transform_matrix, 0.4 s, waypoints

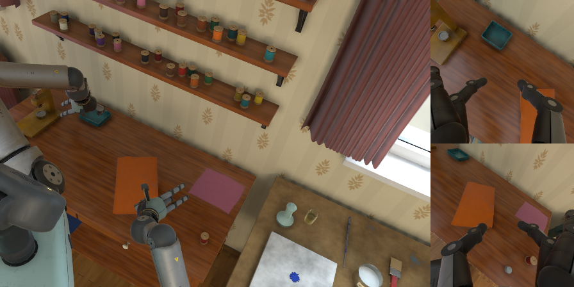R 404 246 1003, 33 77 -55, 93 -15 35, 54, tips 0 -37 145, 23 102 129, 0 35 146, -23 101 130. L 233 707 1014, 13 46 -88, 97 -26 1, 54, tips 0 36 145, 23 -102 129, 0 -35 147, -23 -102 129. Camera 225 -409 2016, 33 61 -72, 93 -33 15
right matrix: -0.180 0.926 0.333 0.404 0.625 -0.154 0.765 0.246 0.760 0.346 -0.551 1.003; gripper: 0.054; thumb: 0.000 -0.037 0.145; index: 0.023 0.102 0.129; middle: 0.000 0.035 0.146; ring: -0.023 0.101 0.130
left matrix: 0.221 0.967 0.131 0.233 0.850 -0.256 0.461 0.707 0.479 0.010 -0.878 1.014; gripper: 0.054; thumb: 0.000 0.036 0.145; index: 0.023 -0.102 0.129; middle: 0.000 -0.035 0.147; ring: -0.023 -0.102 0.129

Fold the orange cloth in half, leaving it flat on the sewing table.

right matrix: -0.179 0.926 0.331 0.404 0.628 -0.152 0.764 0.241 0.758 0.345 -0.554 1.009; gripper: 0.055; index: 0.023 0.102 0.130; ring: -0.023 0.104 0.128
left matrix: 0.220 0.967 0.128 0.231 0.850 -0.255 0.462 0.710 0.479 0.007 -0.878 1.016; thumb: 0.000 0.037 0.145; index: 0.023 -0.103 0.129; ring: -0.023 -0.103 0.129
